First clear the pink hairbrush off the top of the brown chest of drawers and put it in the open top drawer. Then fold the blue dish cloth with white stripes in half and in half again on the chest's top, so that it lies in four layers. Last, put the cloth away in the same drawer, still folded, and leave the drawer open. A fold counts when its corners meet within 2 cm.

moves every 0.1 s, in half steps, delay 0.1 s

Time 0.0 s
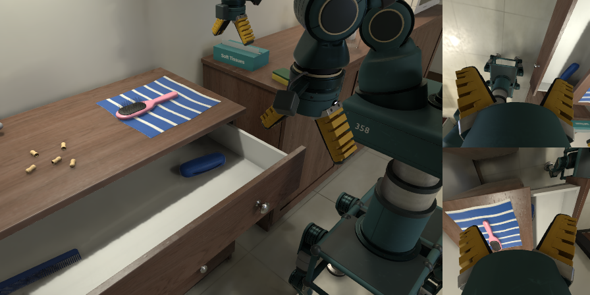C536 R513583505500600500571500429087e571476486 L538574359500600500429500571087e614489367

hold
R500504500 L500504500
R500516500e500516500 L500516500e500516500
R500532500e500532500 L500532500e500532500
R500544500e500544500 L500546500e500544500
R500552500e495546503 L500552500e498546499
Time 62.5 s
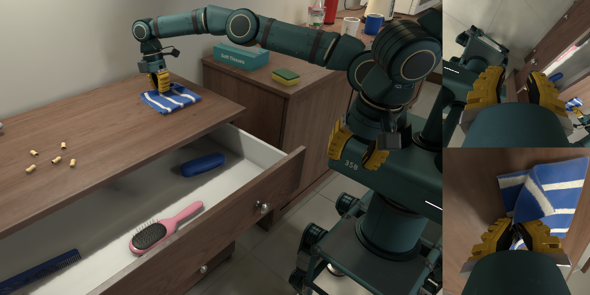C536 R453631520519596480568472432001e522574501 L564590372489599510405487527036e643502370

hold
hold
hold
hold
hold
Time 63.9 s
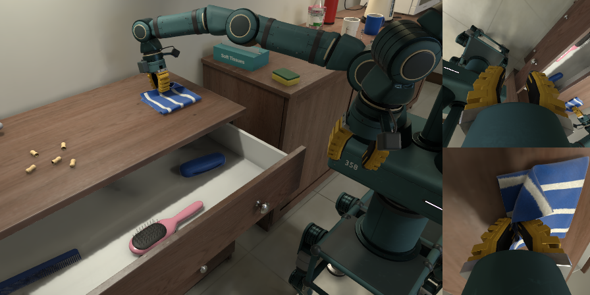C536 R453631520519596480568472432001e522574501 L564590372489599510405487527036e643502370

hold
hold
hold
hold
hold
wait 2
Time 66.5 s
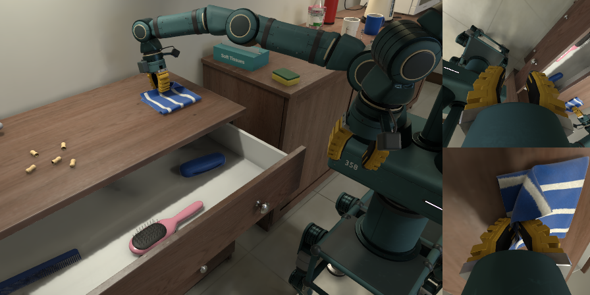C536 R453631520519596480568472432001e522574501 L564590372489599510405487527036e643502370

hold
hold
hold
hold
hold
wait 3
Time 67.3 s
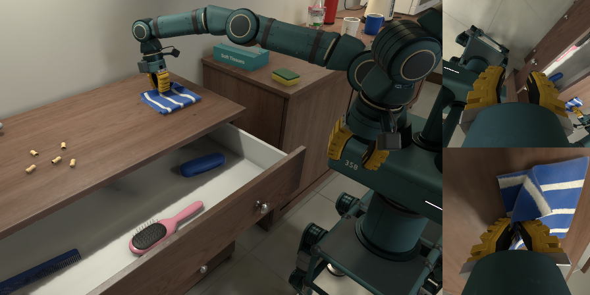C536 R453631520519596480568472432001e522574501 L564590372489599510405487527036e643502370

hold
hold
hold
hold
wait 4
R506490496499500497500
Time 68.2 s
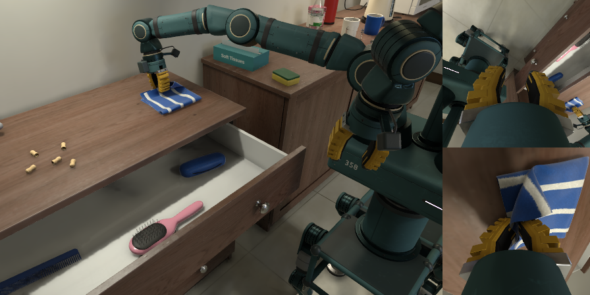C536 R453631520519596480568472432001e522574501 L564590372489599510405487527036e643502370

R510478489497500495500
R519464481494500494500
R525456474489500490500
R531452470484500484500
R535450463480500479500
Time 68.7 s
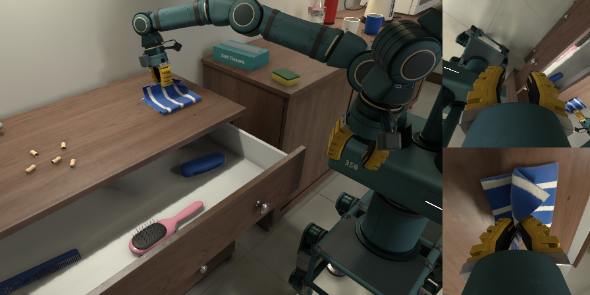C536 R457623515525593475566465434001e524566501 L564590372489599510405487527036e643502370

R541446459478500478500
R543446459479500481500
R541448459479500481500
R538456460481500481500
R532466466484500484500
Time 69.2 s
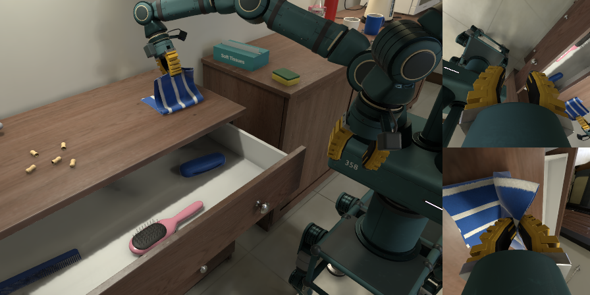C536 R467610505540582459558442442001e527557502 L564590372489599510405487527036e643502370

R528472473489500488500
R521480480492498491500
R513488487494500494500
R506494494497500497500
hold
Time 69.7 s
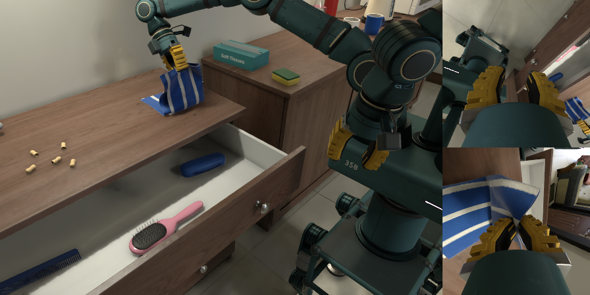C536 R473605499547575453553434447001e530551502 L564590372490599510405487527036e643502370

hold
hold
hold
hold
hold
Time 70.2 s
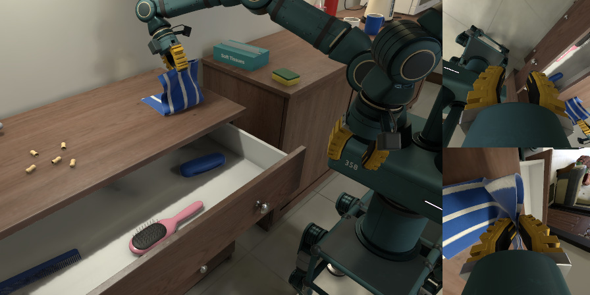C536 R473604499547574453553433447001e530551502 L564590372489599510405487527036e643502370

hold
hold
hold
hold
hold
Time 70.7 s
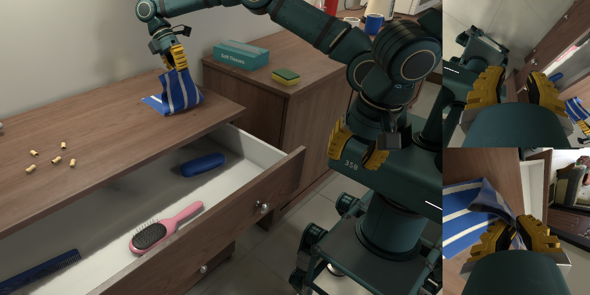C536 R473604499547574453553433447001e530551502 L564590372489599510405487527036e643502370

hold
hold
hold
hold
hold
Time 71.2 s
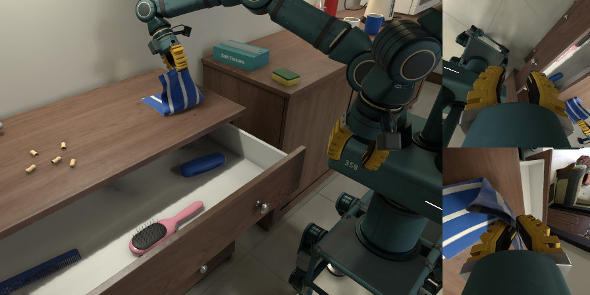C536 R473604499547574453553433447001e530551502 L564590372489599510405487527036e643502370

hold
hold
hold
hold
hold
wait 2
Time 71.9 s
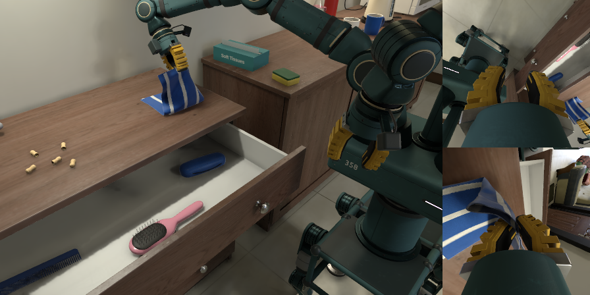C536 R473604499547574453553433447001e530551502 L564590372489599510405487527036e643502370

hold
hold
hold
hold
hold
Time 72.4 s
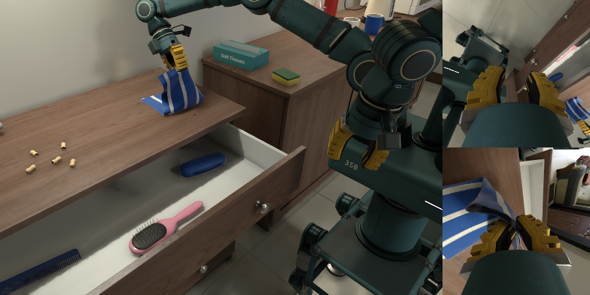C536 R473604499547574453553433447001e530551502 L564590372489599510405487527036e643502370

hold
hold
hold
hold
hold
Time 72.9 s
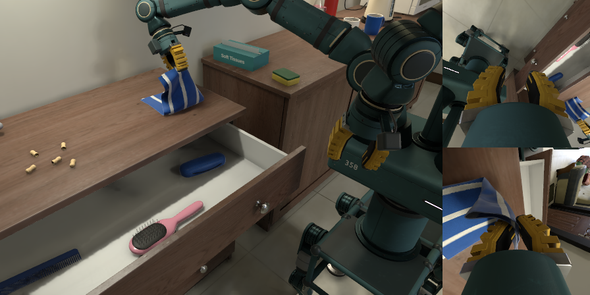C536 R473604499547574453553433447001e530551502 L564590372489599510405487527036e643502370

hold
hold
hold
hold
hold
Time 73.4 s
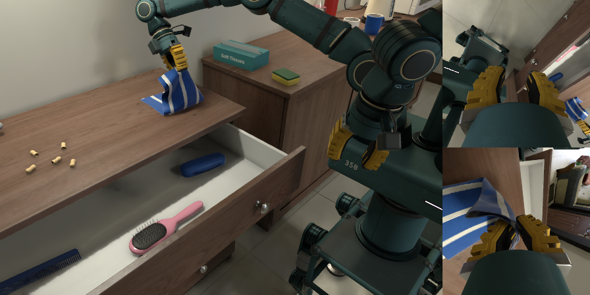C536 R473604499547574453553433447001e530551502 L564590372489599510405487527036e643502370

hold
hold
hold
hold
hold
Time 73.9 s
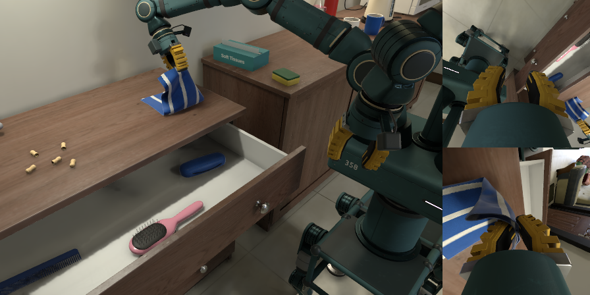C536 R473604499547574453553433447001e530551502 L564590372489599510405487527036e643502370

hold
hold
hold
hold
hold
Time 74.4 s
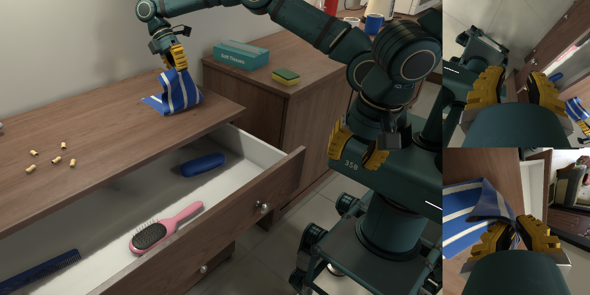C536 R473604499547574453553433447001e530551502 L564590372489599510405487527036e643502370

hold
hold
hold
hold
hold
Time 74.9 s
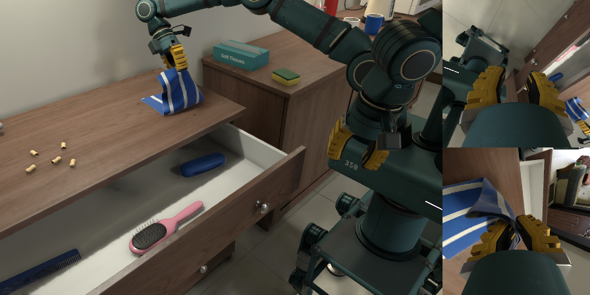C536 R473604499547574453553433447001e530551502 L564590372489599510405487527036e643502370

hold
hold
hold
hold
hold
hold
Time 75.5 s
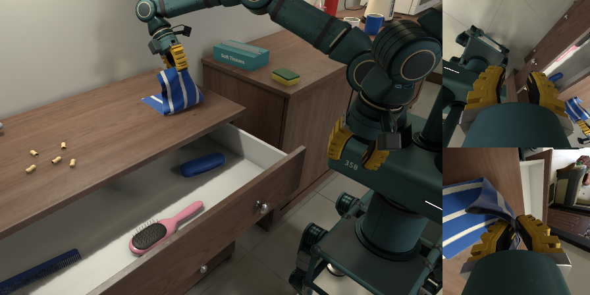C536 R473604499547574453553433447001e530551502 L564590372489599510405487527036e643502370

hold
hold
hold
hold
hold
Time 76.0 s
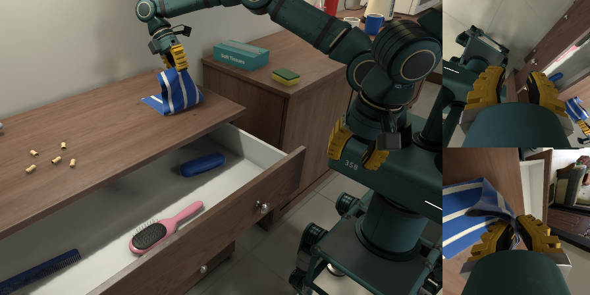C536 R473604499547574453553433447001e530551502 L564590372489599510405487527036e643502370

hold
hold
hold
hold
hold
hold
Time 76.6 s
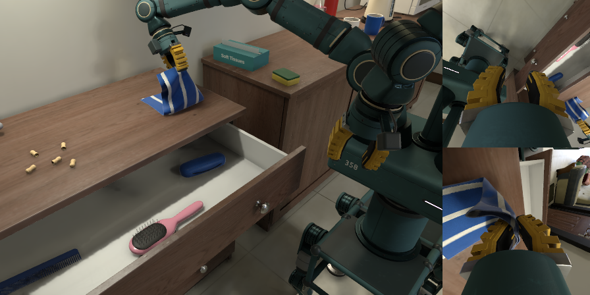C536 R473604499547574453553433447001e530551502 L564590372489599510405487527036e643502370

hold
hold
hold
hold
R497502503508500509500
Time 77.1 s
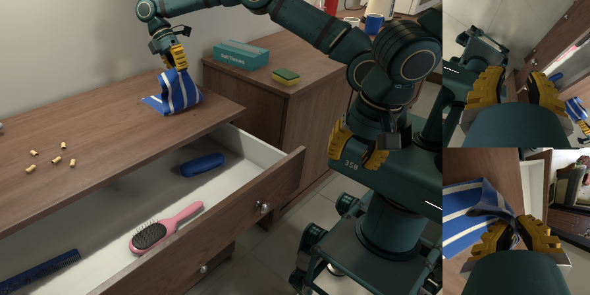C536 R473604499547574453553433447001e530551502 L564590372489599510405487527036e643502370

R491504508516500516500
R484510518522500522500
R476520524524500523500
R469532530524500524500
R466538533522500522500
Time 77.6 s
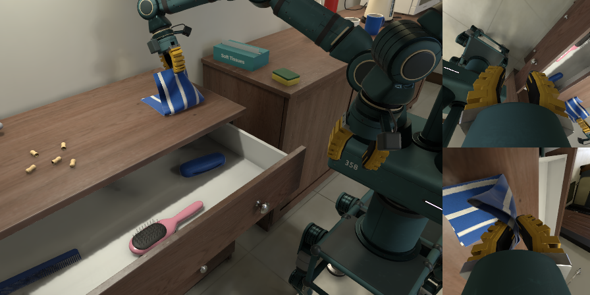C536 R470607502537586464560448439001e532546501 L564590372489599510405487527036e643502370

R465544537519500519500
R463546536514500515500
R468546534511500512500
R474538527510500509500
R485522514
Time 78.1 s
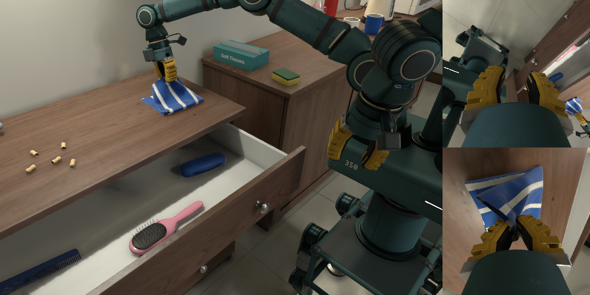C536 R460619512522595478567469433001e529552501 L564590372489599510405487527036e643502370

R494508504
hold
hold
hold
hold
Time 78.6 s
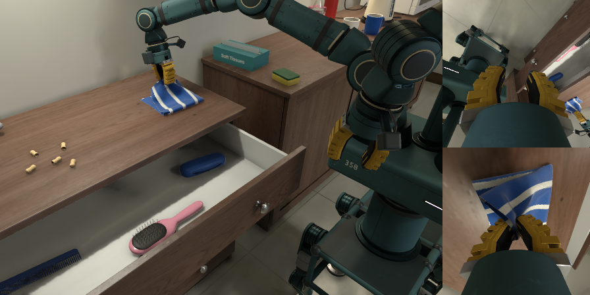C536 R459621513521596479568471432001e528554501 L564590372489599510405487527036e643502370

hold
hold
hold
R497502501
R491518508
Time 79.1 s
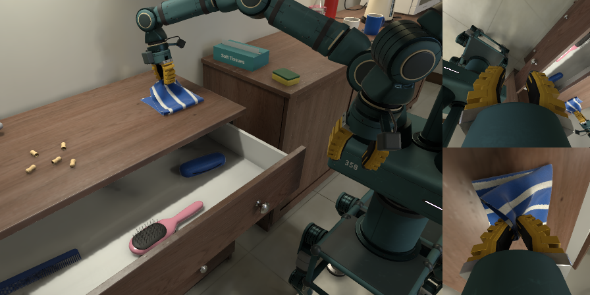C536 R459621513521596479568471432001e528554502 L564590372489599510405487527036e643502370

R484534516
R481540519499500497500
R482536517497500497500
R487532513497500497500
R493526508
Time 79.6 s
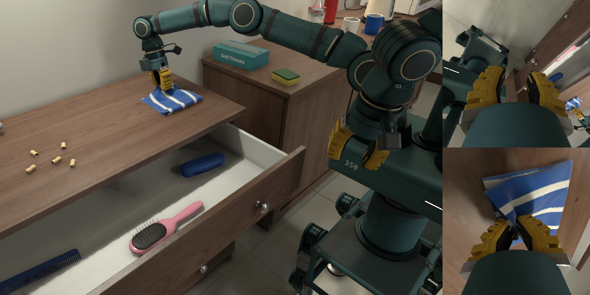C536 R455629517522595478567469433001e524566501 L564590372489599510405487527036e643502370

R497514503498500499500
hold
hold
hold
hold
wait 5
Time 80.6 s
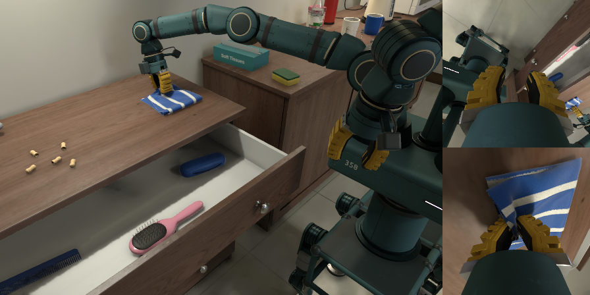C536 R455631517523595477567468433001e522572501 L564590372489599510405487527036e643502370

hold
hold
hold
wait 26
R494498506505500504517
R489494513511500510537
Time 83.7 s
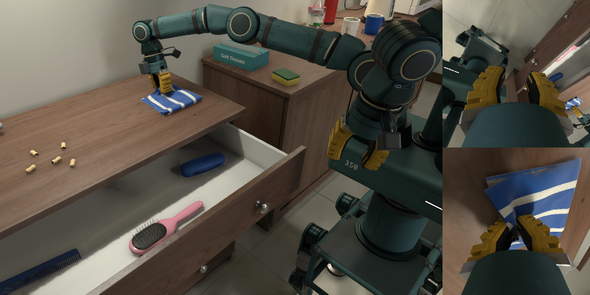C536 R455631518522595477567468433001e522572501 L564590372489599510405487527036e643502370

R487492515515500513500
R487492515513500513500
R491496510508500509500
hold
hold
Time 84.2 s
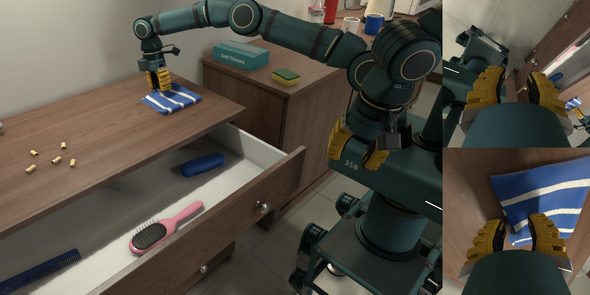C536 R452630521514598486569480431039e524567501 L564590372490599510405487527036e643502370

hold
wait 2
R490492505510500509500
R482486511519500519500
R479490512522500522500
R479502508520500521500
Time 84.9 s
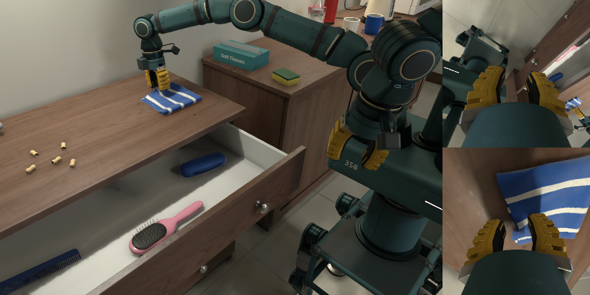C536 R450629522507599493570489430039e525562501 L564590372490599510405487527036e643502370

R480512502516500516500e507480498
R485516495511500510500
R487514489
R482510484501500503500
R480506479
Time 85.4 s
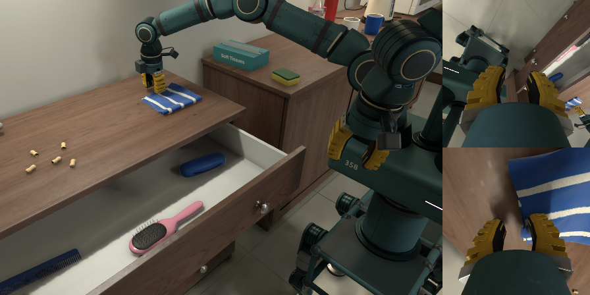C536 R446631522496600505570506429039e526557500 L564590372489599510405487527036e643502370

R480502477
R483500475
R484494478
R490478486
R499458491
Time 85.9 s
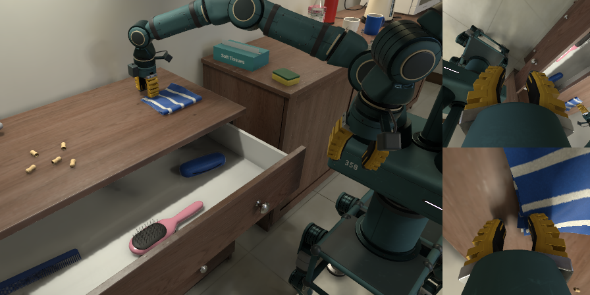C536 R441631516495600505570507429039e523561496 L564590372489599510405487527036e643502370

R518446491
R538444485499500497500
R566448479497500497500
R583454476495500496500
R592456475495500496500
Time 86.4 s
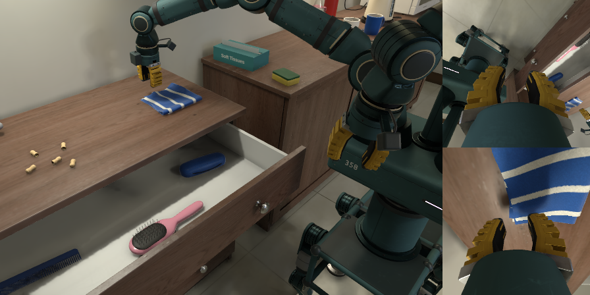C536 R448619513496600504570506429039e529546496 L564590372490599510405487527036e643502370

R593458473496500494500
R593456471496500494500
R586460475496500494500
R557474485
R521490494
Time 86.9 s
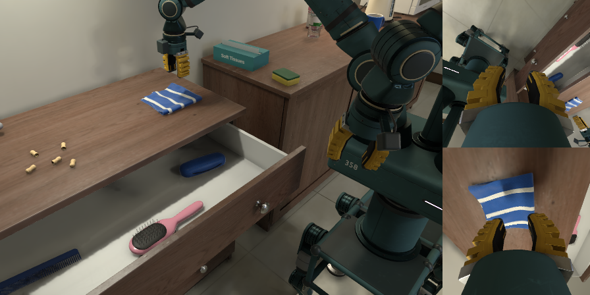C536 R471608506499600501571501429039e547523494 L564590372490599510405487527036e643502370

hold
hold
R468516509
R433530518500500500503
R410544524
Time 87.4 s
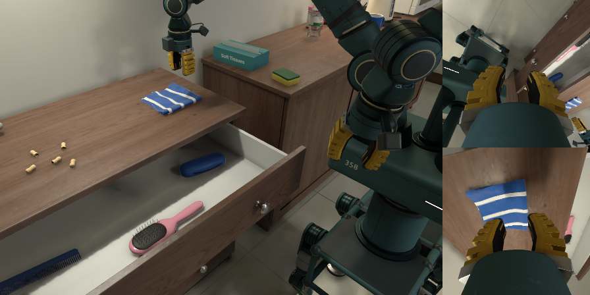C536 R474606505500600500571500429039e547522494 L564590372489599510405487527036e643502370

R413540522500500500506
R418536520
R417536522
R424536520
R438528516
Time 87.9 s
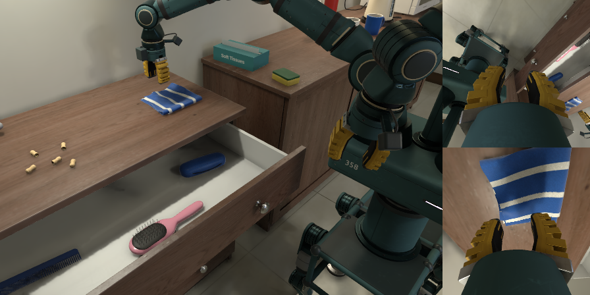C536 R452616511500600500571499429046e529546496 L564590372489599510405487527036e644502370

R448522513
R467516510
R486508504
hold
hold
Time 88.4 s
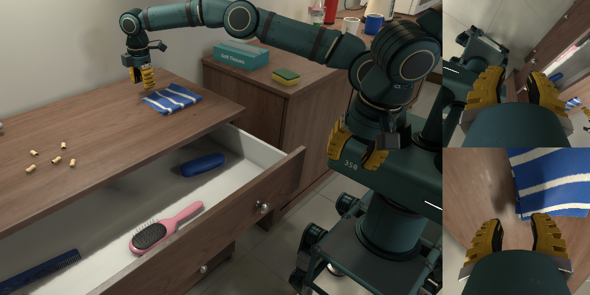C536 R439623514500600500571499429046e520566493 L564590372490599510405487527036e643502370

R501504503503484499500
R504506506505470497500
R509504505508464496500
R508502507508462496500
R506504506508462496500
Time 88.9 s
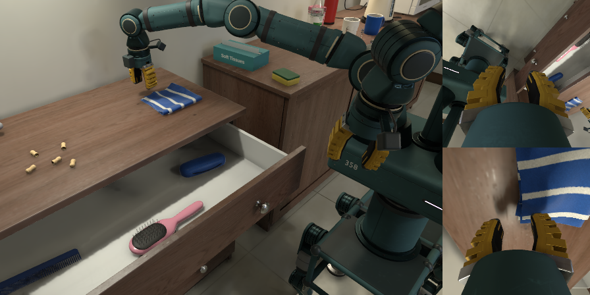C536 R439623515501600502579500439046e520565493 L564590372490599510405487527036e643502370

R506506506508462496497
R507504504508464496500
R507504504508464496496
R506504506508462496500
R506504506507462498497
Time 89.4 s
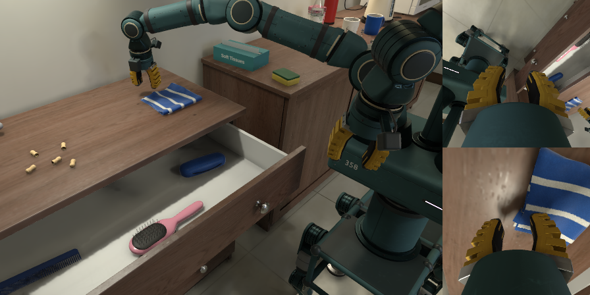C536 R442624516503599511596500473044e522561493 L564590372489599510405487527036e643502370

R507506504507462498500e508484513
R507504504508464496497e510486509
R506504506508464496500
R506504506508464496497
R507506504508462496500
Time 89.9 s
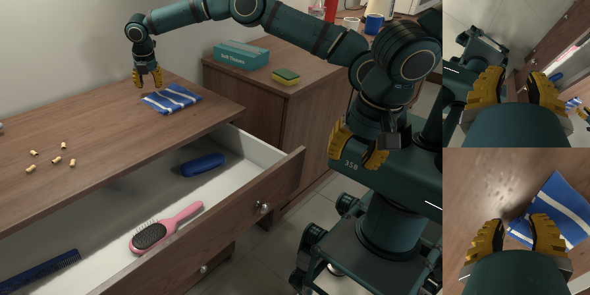C536 R443625518501598518600498506042e524557495 L564590372490599510405487527036e643502370

R507504504508462496497
R507504504506464496500
R506506506506466496500
R504512506505470497500
R505516504505478497500
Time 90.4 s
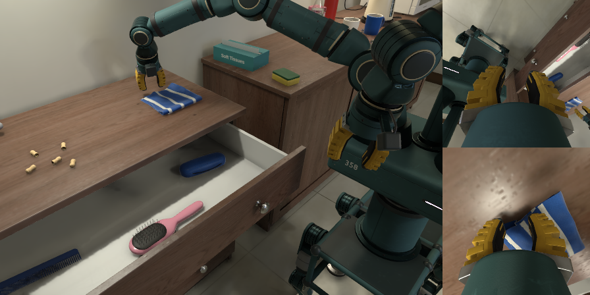C536 R445627519497597523592493538039e526553496 L564590372489599510405487527036e643502370

R502512501503488499500
hold
hold
hold
R500512500
R500522500
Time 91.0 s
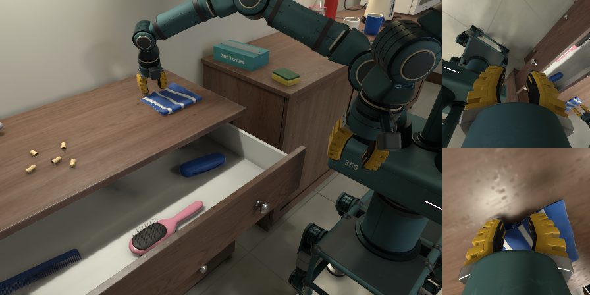C536 R445629520496597525588491547039e526553496 L564590372489599510405487527036e643502370

R500524500
R499516502
hold
R502506501500500500497
hold
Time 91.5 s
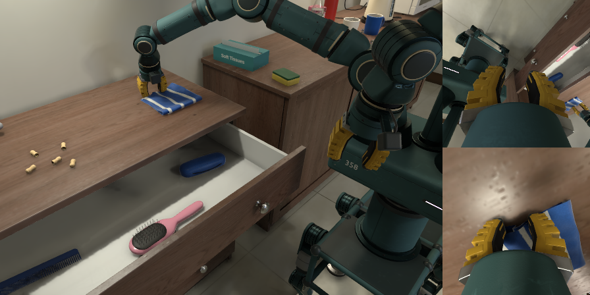C536 R445633520496597525588492547039e525555497 L564590372489599510405487527036e643502370

hold
hold
hold
R498506499500500500504
R496506499500500500509
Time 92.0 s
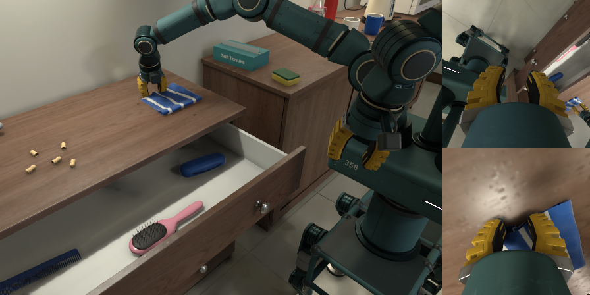C536 R445633520495597525588492548039e526555497 L564590372489599510405487527036e643502370

R496506499
R494506498500502500511
R495506496499502502500
R493506496499500502503
R495506496
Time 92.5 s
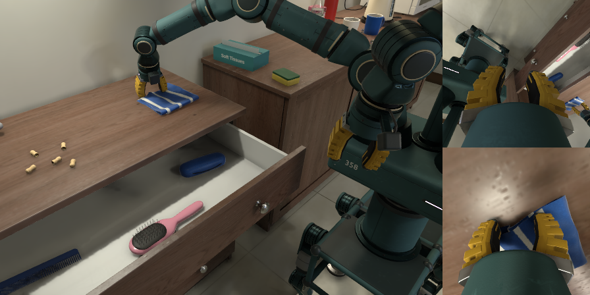C536 R444633519494597524588494547058e525555497 L564590372489599510405487527036e643502370

R494506498
R496506499
hold
hold
hold
